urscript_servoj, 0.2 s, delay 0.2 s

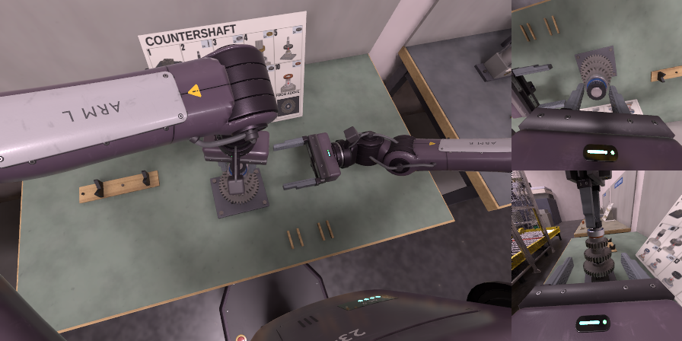R joints 74 61 -120 108 17 39 -121, 412 -43 1016, 6 99 -8, 100 -6 0, 90. L joints 119 24 -112 113 -71 20 159, 416 65 1072, 0 0 -100, 31 95 0, 47. Torso joints 803. Base. Camera 222 103 1577, 33 -13 -94, -26 -96 5
servoj([1.2838, 1.0606, -2.0987, 1.8799, 0.2966, 0.6864, -2.1128]) # right
rq_move(45) # right
servoj([2.0769, 0.4263, -1.9601, 1.9739, -1.2306, 0.3495, 2.7716]) # left
rq_move(147) # left
set_torso([0.803])
set_base([0.000, 0.000, 0.0000])

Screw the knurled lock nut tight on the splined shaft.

servoj([2.0755, 0.4213, -1.9604, 1.9673, -1.2320, 0.3530, 2.7696]) # left
rq_move(165) # left
set_base([0.000, 0.000, -0.0001])
